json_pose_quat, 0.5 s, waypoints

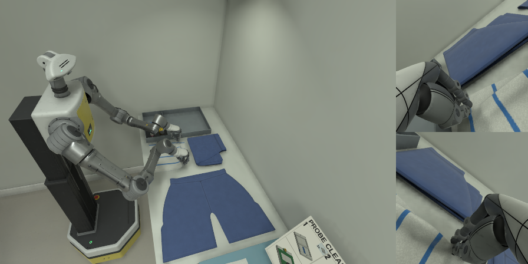R 648 -43 48, 10 1 -99, 99 3 10, 0, tips 17 39 134, 25 50 134, 5 50 135, -11 52 132. L 641 186 49, 10 1 -100, -100 -1 -10, 0, tips 19 -50 132, 26 -59 136, 6 -53 132, -11 -60 132. Base. Camera 439 -1007 1159, 23 73 -65, 97 -24 6
{"right": {"position": [0.648, -0.043, 0.048], "rotation": [0.034, 0.695, 0.717, 0.039], "gripper": 0.000, "thumb": [0.017, 0.039, 0.134], "index": [0.025, 0.050, 0.134], "middle": [0.005, 0.050, 0.135], "ring": [-0.011, 0.052, 0.132]}, "left": {"position": [0.641, 0.186, 0.049], "rotation": [0.036, -0.712, 0.701, -0.032], "gripper": 0.000, "thumb": [0.019, -0.050, 0.132], "index": [0.026, -0.059, 0.136], "middle": [0.006, -0.053, 0.132], "ring": [-0.011, -0.060, 0.132]}, "base": [0.000, 0.000, 0.000]}

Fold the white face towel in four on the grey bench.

{"right": {"position": [0.649, -0.043, 0.048], "thumb": [0.020, 0.069, 0.121], "index": [0.020, 0.036, 0.128], "middle": [0.005, 0.042, 0.130]}, "left": {"position": [0.654, 0.178, 0.046], "rotation": [0.018, -0.682, 0.730, -0.018], "gripper": 0.038, "thumb": [0.014, -0.024, 0.134], "index": [0.025, -0.078, 0.135], "middle": [0.007, -0.078, 0.135], "ring": [-0.011, -0.078, 0.132]}}
